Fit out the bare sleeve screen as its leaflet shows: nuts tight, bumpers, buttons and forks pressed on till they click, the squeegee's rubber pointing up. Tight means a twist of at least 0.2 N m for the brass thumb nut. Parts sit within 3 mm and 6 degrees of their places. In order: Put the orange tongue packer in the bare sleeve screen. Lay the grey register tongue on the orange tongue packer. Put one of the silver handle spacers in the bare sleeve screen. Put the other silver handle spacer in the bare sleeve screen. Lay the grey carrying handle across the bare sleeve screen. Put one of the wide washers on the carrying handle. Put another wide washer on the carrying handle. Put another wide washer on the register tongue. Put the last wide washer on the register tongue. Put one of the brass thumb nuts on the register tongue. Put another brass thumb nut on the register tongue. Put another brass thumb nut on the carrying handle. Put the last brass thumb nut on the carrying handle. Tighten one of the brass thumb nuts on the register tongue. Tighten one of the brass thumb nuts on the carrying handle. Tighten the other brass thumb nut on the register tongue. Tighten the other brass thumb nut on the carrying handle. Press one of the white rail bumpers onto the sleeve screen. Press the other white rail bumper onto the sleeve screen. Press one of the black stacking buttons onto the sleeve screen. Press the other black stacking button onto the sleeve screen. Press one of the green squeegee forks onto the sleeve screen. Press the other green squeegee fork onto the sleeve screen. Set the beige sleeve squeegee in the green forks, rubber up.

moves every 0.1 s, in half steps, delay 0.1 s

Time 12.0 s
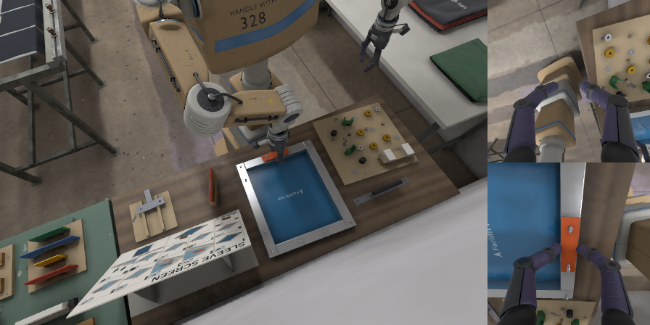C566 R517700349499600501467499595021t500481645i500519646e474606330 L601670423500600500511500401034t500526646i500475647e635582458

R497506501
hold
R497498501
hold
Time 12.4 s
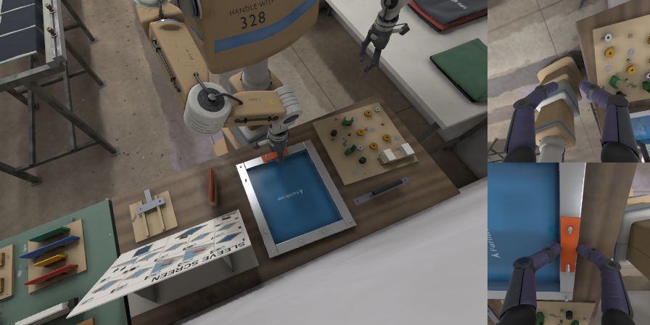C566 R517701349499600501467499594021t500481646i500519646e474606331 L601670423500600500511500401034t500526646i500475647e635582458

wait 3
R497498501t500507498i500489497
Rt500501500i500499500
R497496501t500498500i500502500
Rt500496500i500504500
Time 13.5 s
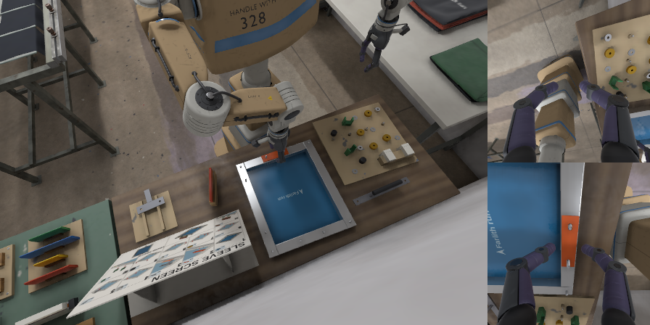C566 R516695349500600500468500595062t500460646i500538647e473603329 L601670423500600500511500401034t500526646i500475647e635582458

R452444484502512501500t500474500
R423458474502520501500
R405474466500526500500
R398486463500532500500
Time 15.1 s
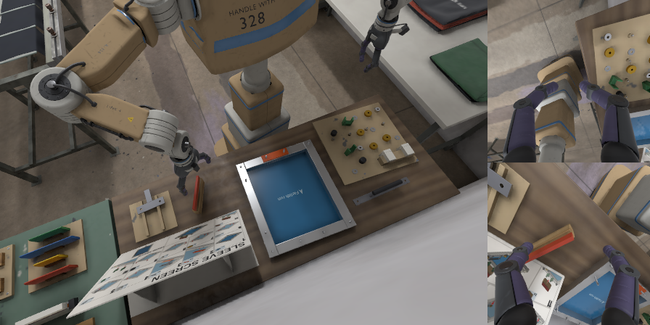C566 R447686323500600501557499582115t500433646i500565647e403595335 L600670423500600500511500401034t500526646i500475647e635582458

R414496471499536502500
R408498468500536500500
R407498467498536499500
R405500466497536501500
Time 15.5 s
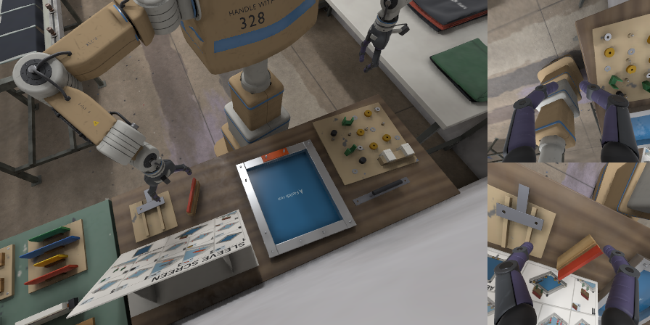C566 R425686314501600501579499561115t500433646i500565647e390593346 L600670423500600500511500401034t500526646i500475647e635582458

R405506466499532502500
R407516467499528502500
R423530474499522502500
R454544485497512501500
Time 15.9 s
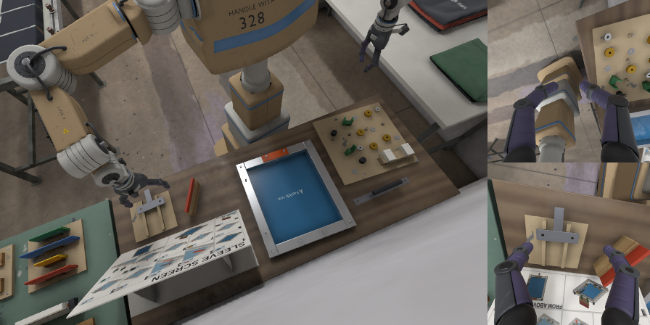C566 R407689308501600501590499544115t500433646i500565647e387592349 L600670423500600500511500401034t500526646i500475647e635582458

R480546494497506501500
R495536502
R501522503
hold
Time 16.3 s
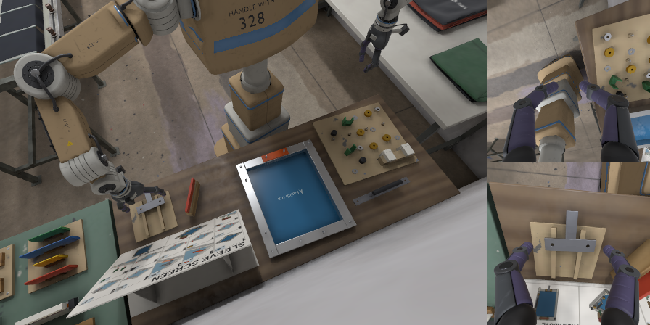C566 R403698306500600501591499541115t500433646i500565647e389595347 L600670423500600500511500401034t500526646i500475647e635582458

hold
hold
R503504504t500506500i500495500
R504516509
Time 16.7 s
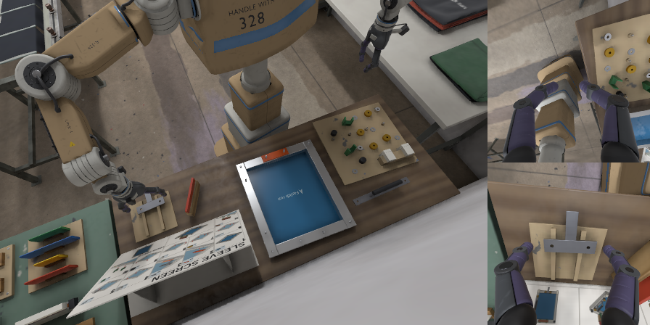C566 R403699306500600500591500541113t500434646i500564647e389595347 L600670423500600500511500401034t500526646i500475647e635582458

R503522511499498502500
R503520508t500502500i500495500
R502512505i500495500
R502504505t500498500i500495500
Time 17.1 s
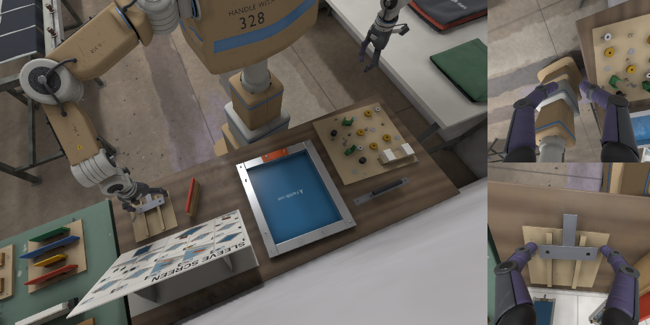C566 R403704307500600500591500541103t500440646i500559647e390597346 L600670423500600500511500401034t500526646i500475647e635582458

Rt500496500i500495500
Ri500495500
Ri500495500
Rt500506500i500495501
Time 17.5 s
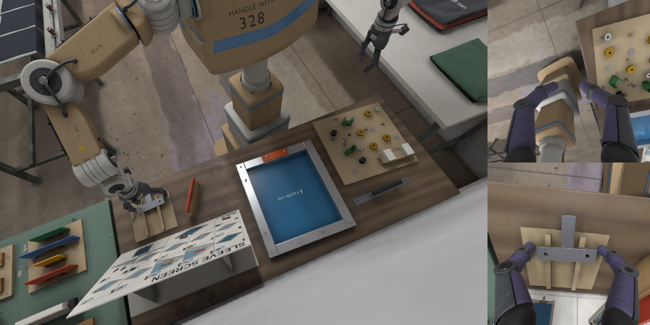C566 R404704307500600500591500541101t500436647i500554647e390597346 L600670423500600500511500401034t500526646i500475647e635582458

R499488502t500513501i500487501
R499468502t500519501i500478500
R504446505t500519501i500474499
R515428510t500520500i500472498
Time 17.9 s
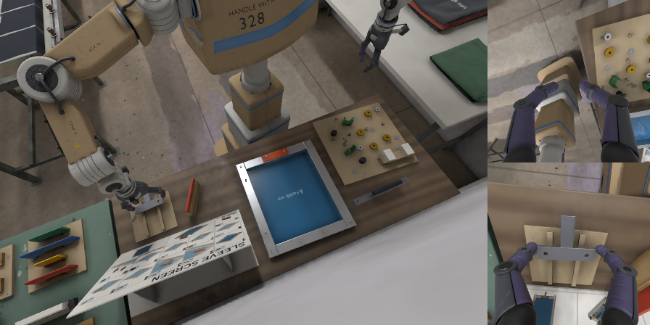C566 R404698307500600500591500541094t500441647i500552647e388595348 L600670423500600500511500401034t500526646i500475647e635582458

R535428516t500520500
R561442525t500520500
R582460534503502499500
R593476537
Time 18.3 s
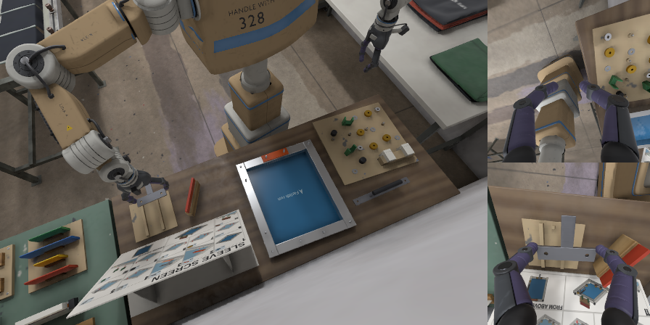C566 R416686312500600499591500541094t500442646i500552647e387592350 L600670423500600500511500401034t500526646i500475647e635582458

R597490539
R596496541501502498500
R596496541501504498500
R598496542
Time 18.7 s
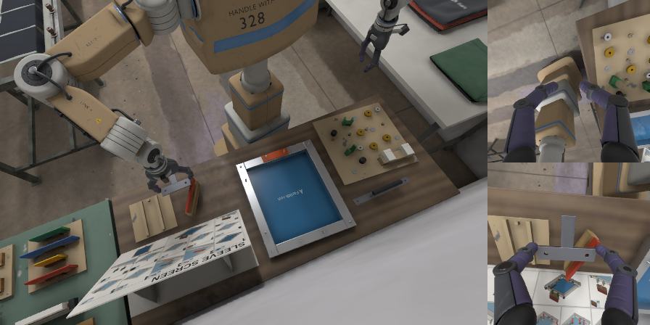C566 R437686320500600500592500539094t500442646i500552647e394595342 L600670423500600500511500401034t500526646i500475647e635582458

R602496542500502500500
R600496541
R599496540501504498500
R600496541
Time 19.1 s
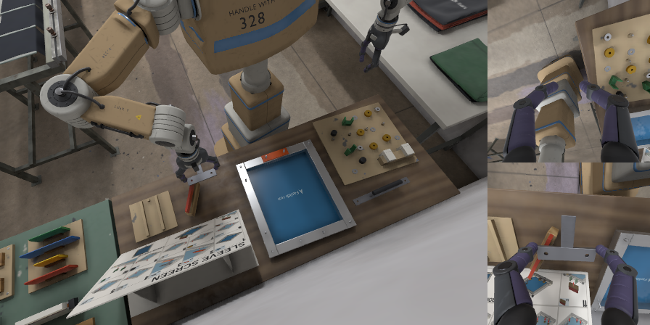C566 R458685328500600500593500537094t500442646i500552647e409599331 L600670423500600500511500401034t500526646i500475647e635582458

R599496543500502500500
R598496542500502500500
R599496540501504498500
R597496539
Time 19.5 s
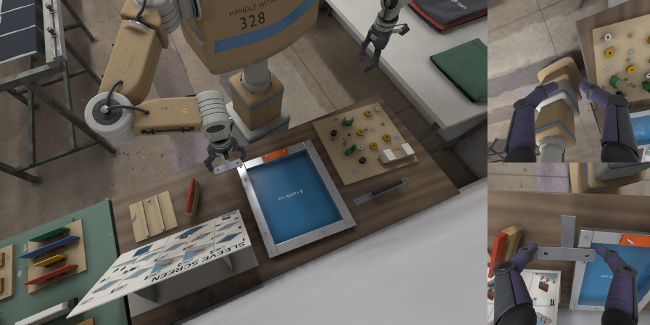C566 R478685336500600500593500536094t500442646i500552647e427603325 L600670423500600500511500401034t500526646i500475647e635582458

R596498541500502500500
R598498542500502500500
R596500541
R592504539501502498500
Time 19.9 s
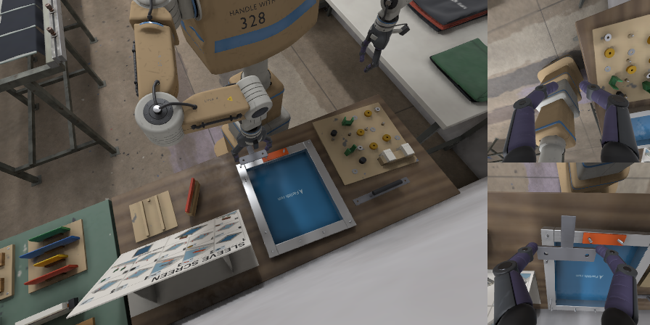C566 R502686345499600500594501534094t500442646i500552647e457603325 L601670423500600500511500401034t500526646i500475647e635582458

R579512534
R555522524
R533528515
R511526506
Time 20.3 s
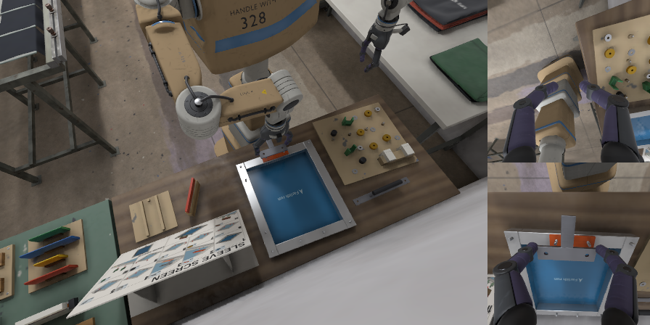C566 R515690351499600501594500533094t500442646i500552647e470606329 L601670423500600500511500401034t500526646i500475647e635582458

R499518502
R497508501
R497500501
hold
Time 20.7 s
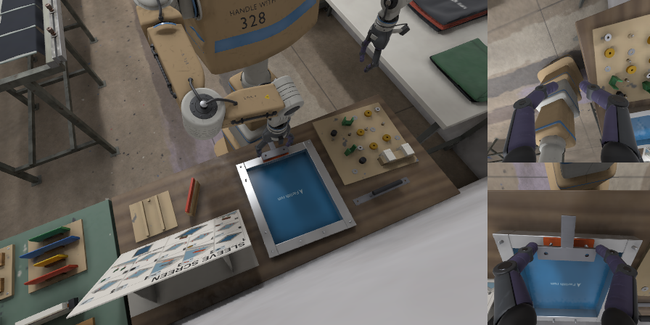C566 R516694351500600500594500533094t500442646i500552647e471609330 L601670423500600500511500401034t500526646i500475647e635582458

hold
hold
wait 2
R496498503498500499500
R499502506494500499500
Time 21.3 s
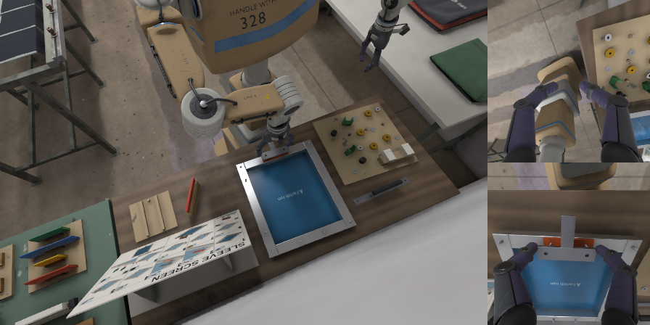C566 R516694351500600500594500533094t500442646i500552647e471609330 L601670423500600500511500401034t500526646i500475647e635582458

R500504509490498497500
R499506506
R496508503
R496508503
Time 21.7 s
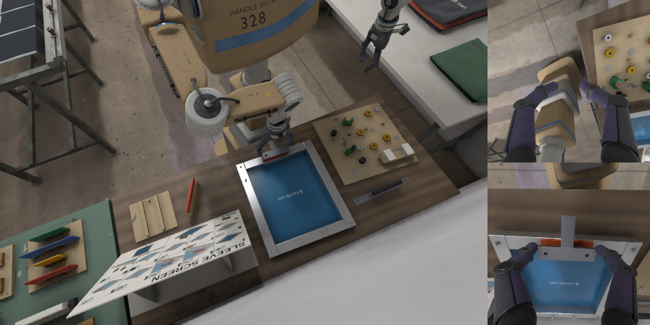C566 R516696352501600496594500534094t500442646i500552647e472610331 L601670423500600500511500401034t500526646i500475647e635582458

R497508501
R497508501
R497508501
R497508501
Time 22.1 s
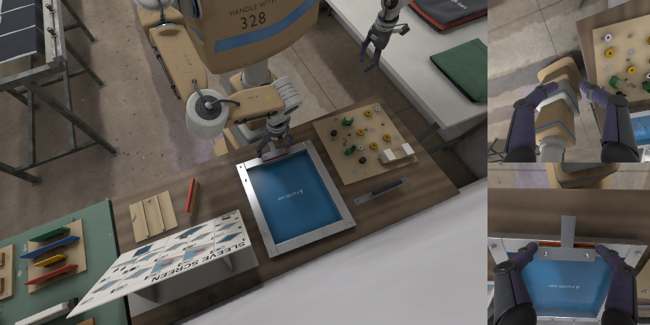C566 R516698352501600496594500534094t500442646i500552647e472612332 L601670423500600500511500401034t500526646i500475647e635582458

R497508501
R497506501
R496502503
hold
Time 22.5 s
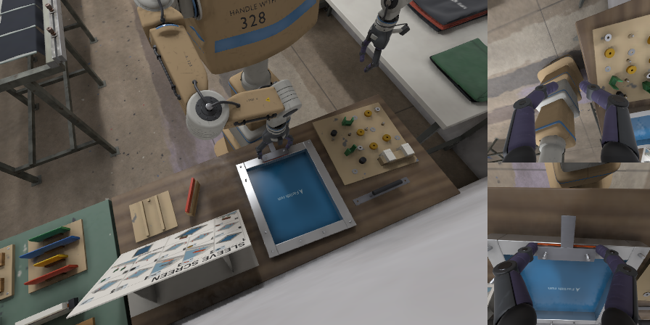C566 R516700352502600496594500534094t500442646i500552647e472613332 L601670423500600500511500401034t500526646i500475647e635582458

hold
Rt500512501i500483500
R497498501t500502500i500497500
Rt500498500i500502500
R497496501t500496500i500504500
R495492502t500493500i500509500
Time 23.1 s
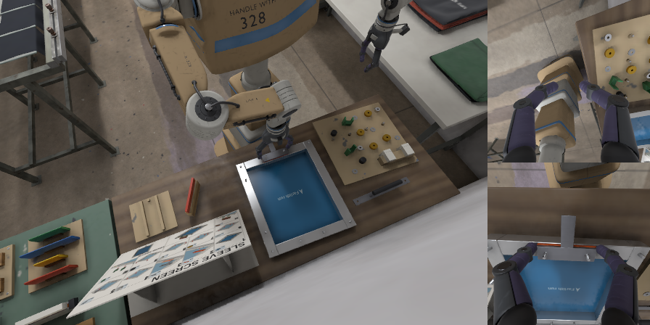C566 R516700352502600496594500534098t500439646i500554647e472613332 L601670423500600500511500401034t500526646i500475647e635582458

R491482500t500493500i500511500
R478470495t500498500i500508500
R452456488
R430450484
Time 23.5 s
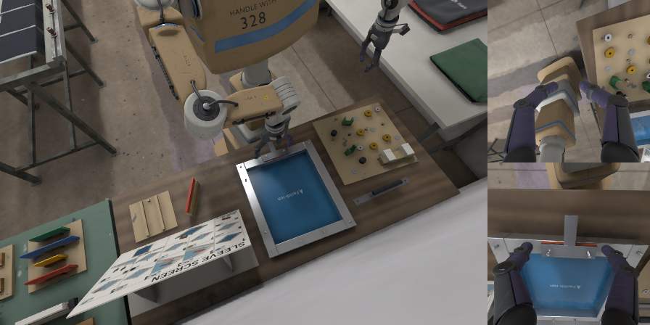C566 R515696352502600496594500534114t500433646i500564647e470611330 L601670423499600500511500401034t500526646i500475647e635582458

R415450481502500501500t500501500
R409448480504500502500
R407448479505500503500
R407450479505500503500
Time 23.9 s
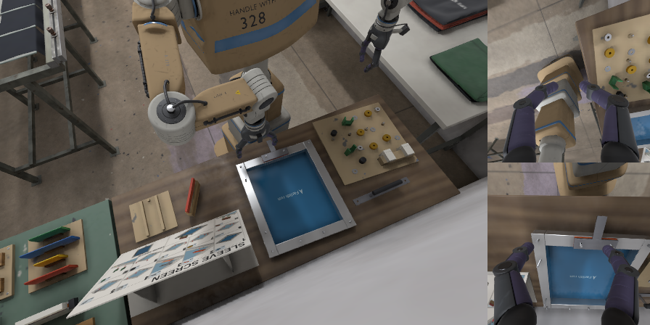C566 R498686347502600496594499534113t500435646i500564647e454603324 L600670423499600500511500401034t500526646i500475647e635582458

R410452478
R414452480504500502500
R425458484
R438466488503500504500
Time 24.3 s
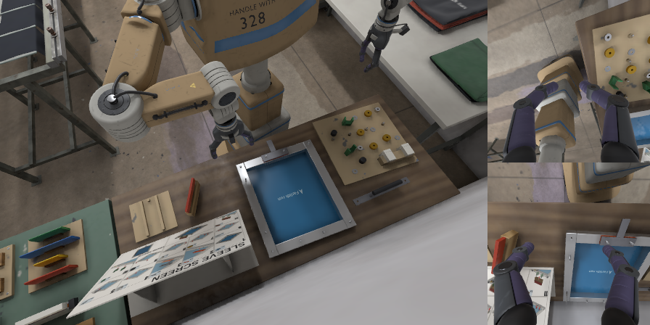C566 R477674342501600499594499534113t500435646i500564647e428592324 L600670423500600500511500401034t500526646i500475647e635582458

R457478491
R477486497
R491492500
hold
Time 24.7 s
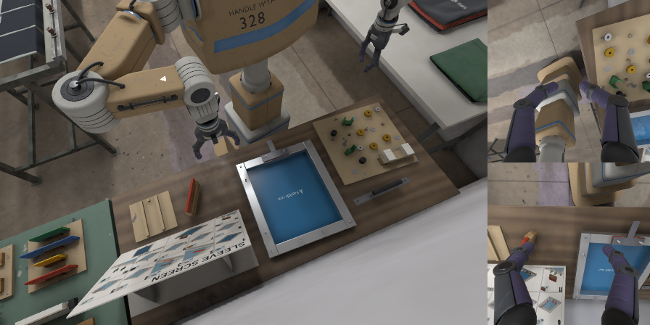C566 R469670340500600500594500534113t500435646i500564647e421588326 L600670423500600500511500401034t500526646i500475647e635582458

R499498502
hold
B501498499
B502492495
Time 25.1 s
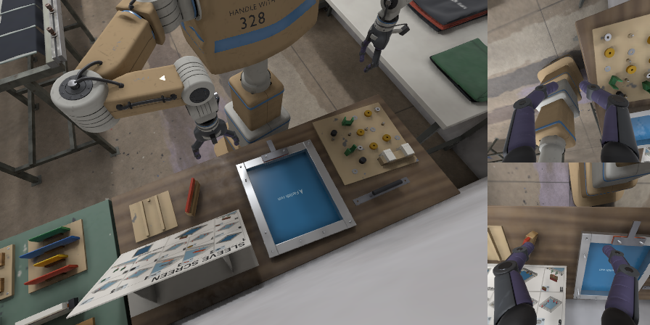C566 R469670340500600500594500534113t500435646i500564647e421588326 L600670423500600500511500401034t500526646i500475647e635582458

B505482488
B509471480
B511461474
B513452468
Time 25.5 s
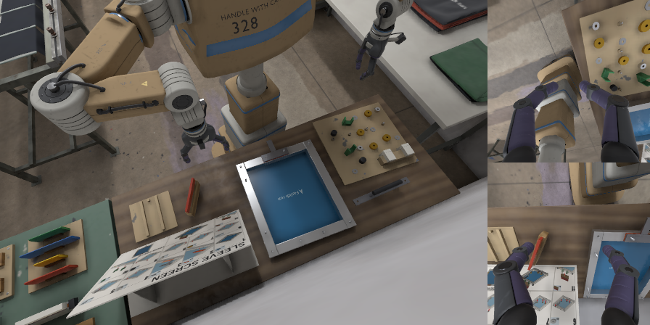C566 R458670335499600500595501530113t500435646i500564647e412589323 L593671411499600500506500400034t500526646i500475647e630582447

B515446463
B517440460
B517437458
B517437458
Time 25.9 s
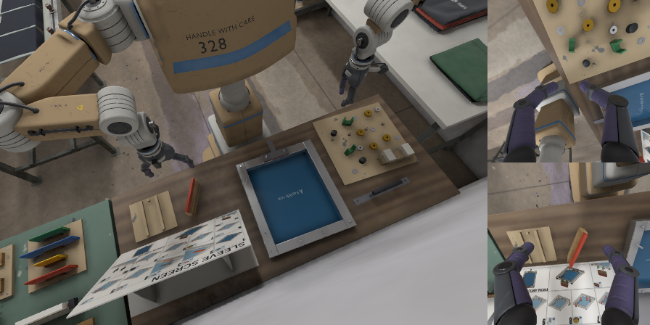C566 R425670320500600500598500517113t500435646i500564647e375589314 L569670378499600500493500400034t500526646i500475647e608582407

B517438458
B516440460
B515446464
B513454469
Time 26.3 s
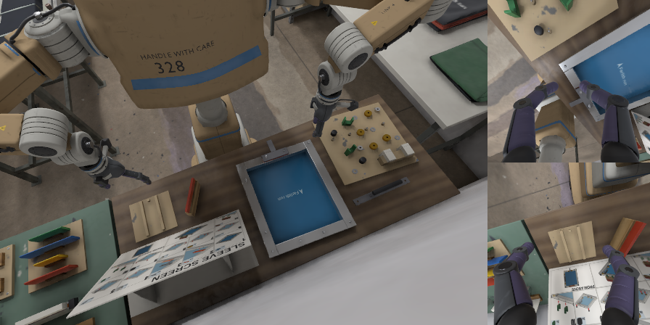C566 R392671311500600500600500506113t500435646i500564647e343588311 L542670352500600500482500402034t500526646i500475647e586582375

B510463475
B508472481
B505484489
hold
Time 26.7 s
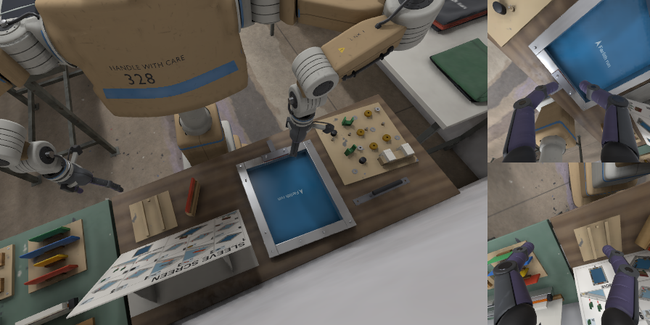C566 R377670308500600500600500500113t500435646i500564647e329588311 L529670341500600500476500403034t500526646i500475647e575583363

hold
hold
hold
hold
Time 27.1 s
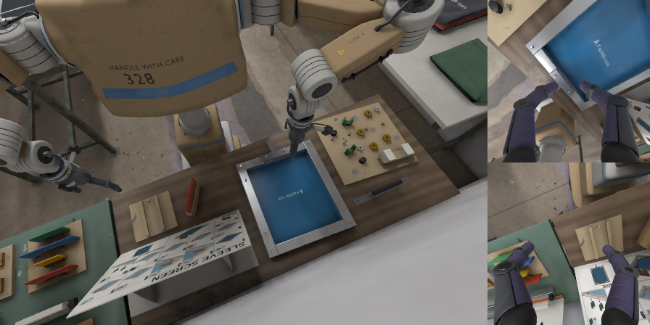C566 R377670308500600500600500500113t500435646i500564647e327588311 L529670340499600500476500403034t500526646i500475647e573583361

Rt500508500i500493500 L503498504
Rt500512500i500489500 L519504515500496500500
Ri500489500 L542510528500490500500
R503496504t500507500i500489500 L564516542500484500500
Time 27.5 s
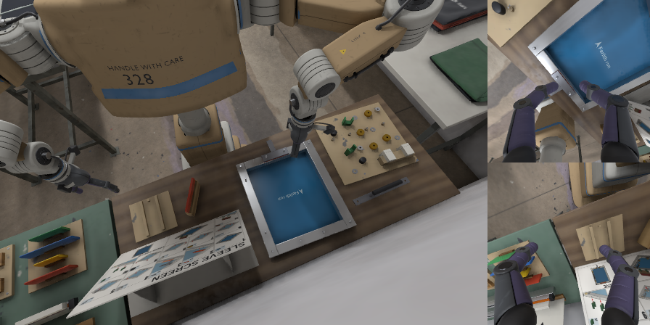C566 R377670308500600500600500500093t500445646i500555647e327589311 L533672343500600500479500402034t500526646i500475647e576584367

Rt500504500i500489500 L581520553500476500500
Rt500504500i500489500 L588522557500470500500
Rt500506500i500489500 L586520556500468500500
Rt500508500i500489500 L584520555499468497500
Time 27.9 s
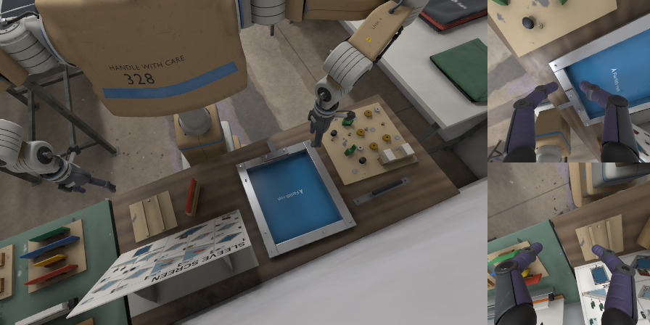C566 R377670308500600500600500500076t500451646i500543647e327588311 L551677354498600500500500400034t500526646i500475647e583589392

Rt500508500i500488500 L581520553499466497500
Rt500508500i500488500 L580520551501464498500
Rt500507500i500488500 L578520550501464498500
Rt500511500i500487500 L576518549499464497500
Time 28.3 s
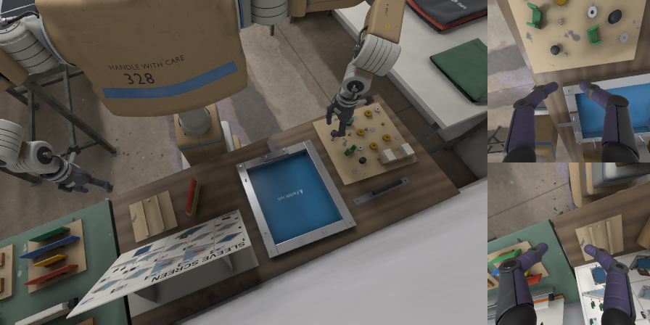C566 R377670308500600500600500500053t500460646i500530647e327588311 L569682365499600500526500403034t500526646i500475647e581592412

Rt500512500i500487499 L573516550499464497500
Rt500512500i500487500 L573518550501464498500
Rt500512500i500488500 L574518548501464498500
Rt500512500i500495500 L576518549499466497500
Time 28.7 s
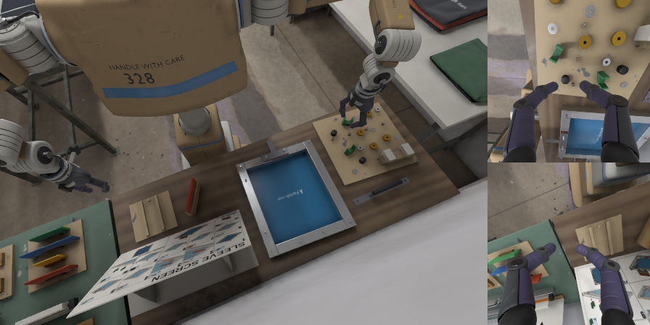C566 R377670308500600500600500500025t500474646i500516647e327588311 L586686375499600500551501414034t500526646i500475647e578593422

Rt500512500i500495500 L579518552499466497500
Rt500504500i500497499 L584520555501464498500
Rt500504498i500489496 L584522555501466498500
Rt500505500i500499500 L582522554499470497500
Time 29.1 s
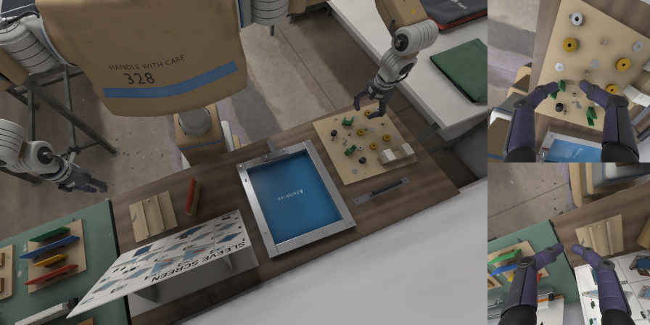C566 R377670308500600500600500500011t500484646i500511647e327588311 L602691385499600500569501428034t500526646i500475647e577592424

Rt500507498i500493497 L577522551499474497500
Rt500511496i500488494 L565520543501480498500
Rt500501501i500503501 L549518532501488498500
L527516517499494497500
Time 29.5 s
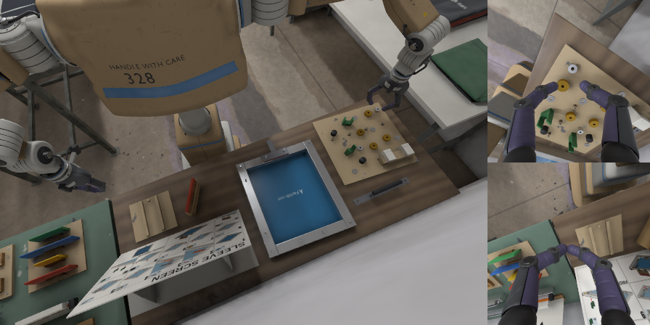C566 R377670308500600500600500500000t500491644i500504644e327588311 L618696396499600500581501441034t500526646i500475647e579593418

L510514507
L501506503
hold
L497496501
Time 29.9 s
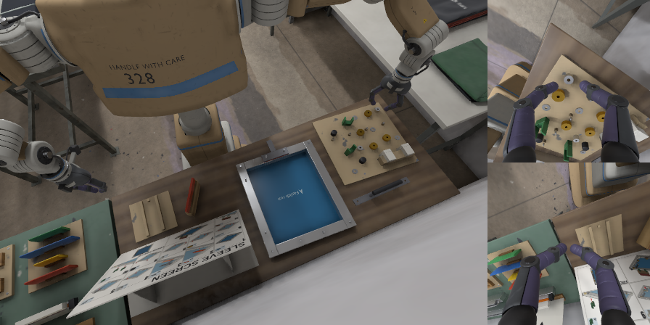C566 R377670308500600500600500500004t500489646i500510646e327589311 L621699397500600500582500443034t500526646i500475647e581594414

hold
hold
L497500501t500495500i500505500
L496514503
